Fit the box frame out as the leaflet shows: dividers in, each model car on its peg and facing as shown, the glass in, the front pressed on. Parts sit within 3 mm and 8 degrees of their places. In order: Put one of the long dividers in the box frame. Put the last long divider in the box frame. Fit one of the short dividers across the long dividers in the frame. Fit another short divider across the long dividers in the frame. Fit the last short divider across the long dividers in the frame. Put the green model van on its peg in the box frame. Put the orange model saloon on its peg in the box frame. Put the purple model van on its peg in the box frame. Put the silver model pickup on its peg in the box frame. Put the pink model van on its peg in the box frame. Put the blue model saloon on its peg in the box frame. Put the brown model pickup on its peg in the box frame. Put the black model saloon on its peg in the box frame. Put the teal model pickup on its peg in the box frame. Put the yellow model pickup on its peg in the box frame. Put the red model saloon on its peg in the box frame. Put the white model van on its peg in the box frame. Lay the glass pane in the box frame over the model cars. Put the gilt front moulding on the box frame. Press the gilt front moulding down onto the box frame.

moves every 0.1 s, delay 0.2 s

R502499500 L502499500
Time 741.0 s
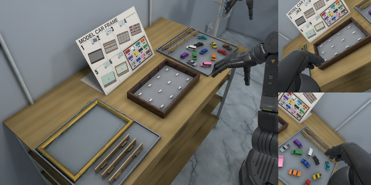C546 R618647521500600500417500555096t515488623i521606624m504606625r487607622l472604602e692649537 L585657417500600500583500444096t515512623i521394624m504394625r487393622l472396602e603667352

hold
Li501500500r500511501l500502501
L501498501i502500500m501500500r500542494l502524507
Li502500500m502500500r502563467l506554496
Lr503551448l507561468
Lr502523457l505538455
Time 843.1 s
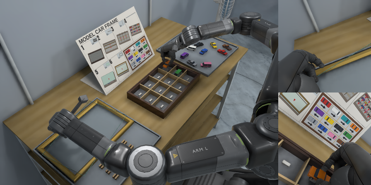C546 R534704501500600500421500562006t515532624i515561625m507545563r490542556l478542551e630654510 L430698390518595526583500444055t515501624i515406625m506456574r490460566l478461560e505645318

hold
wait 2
R502499501
hold
hold
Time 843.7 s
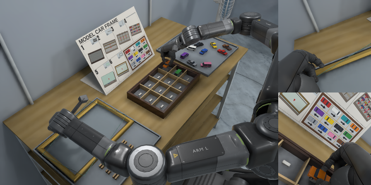C546 R534704501500600500421500562006t515532624i515561625m507545563r490542556l478542551e630654510 L430698390518595526583500444055t515501624i515406625m506456574r490460566l478461560e505645318

hold
R501505500502500502500
R501512500503501503500
R501516500e501505499
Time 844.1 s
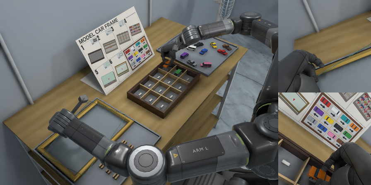C546 R534705501499600500421499562006t515532624i515561625m507545563r490542556l478542551e630654510 L430698390518595526583500444055t515501624i515406625m506456574r490460566l478461560e505645318

R501516499
R501513500500500501500
R501511499
R501507500
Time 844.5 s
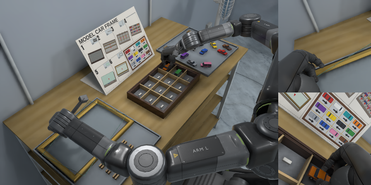C546 R534711501497600502422497562006t515532624i515561625m507545563r490542556l478542551e630656509 L430698390518595526583500444055t515501624i515406625m506456574r490460566l478461560e505645318

R501505499
R501502500
hold
R501500500
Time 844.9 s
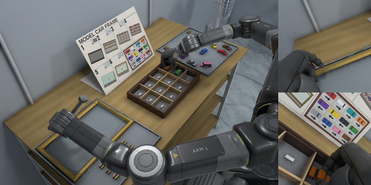C546 R534714501497600502422496562006t515532624i515561625m507545563r490542556l478542551e630657509 L430698390518595526583500444055t515501624i515406625m506456574r490460566l478461560e505645318

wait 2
Rt500507498i501493498
Rt500499500i500499500
Ri500501500
Rt500498500i500502500
R501499500t500498500i500503500
R501498500t500496500i500504500
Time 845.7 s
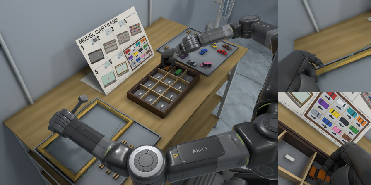C546 R534714501497600502422496562007t515531624i515561625m507545563r490542556l478542551e630657509 L430698390518595526583500444055t515501624i515406625m506456574r490460566l478461560e505645318

R501492500t500494500i499505500
R501485500t500494500i499506500
R503475502501500500500t500494500i499506500
R507471506502500498500t500499500m500499503r500499502l500499502
R517476519504502496500m500498507r500499504l500499503
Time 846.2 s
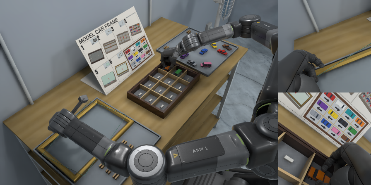C546 R534711501497600502422496562013t515527624i515565625m507545563r490542556l478542551e631657509 L430698390518595526583500444055t515501624i515406625m506456574r490460566l478461560e505645318

R528486532507503493500m500498508l501498506e517485505
R537495542509504490500m499500506r500499506l501499503e523485505
R541500547511504489500i500499500m499501504l500500502
R542508547511504488500m500500502r500499505l500500502
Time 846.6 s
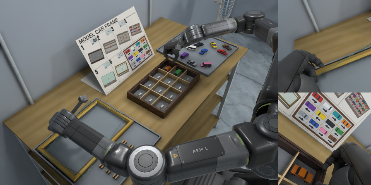C546 R542702510504599509423497564015t515526624i515569625m507543570r490541560l478540555e637650512 L430698390518595526583500444055t515501624i515406625m506456574r490460566l478461560e505645318

R540515544510504489500m500500502r500500502
R530517532507503491500t500500501m500500502r500500502
R519514520505502495500l500500502
R508508509
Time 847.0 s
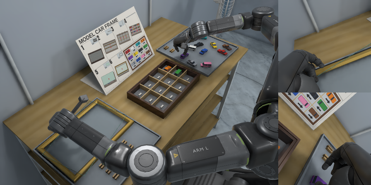C546 R558706529520595522427500568015t515526624i515568625m506543573r490540565l478540557e646649512 L430698390518595526583500444055t515501624i515406625m506456574r490460566l478461560e505645318

hold
hold
R500498499500500499500l501499501
hold
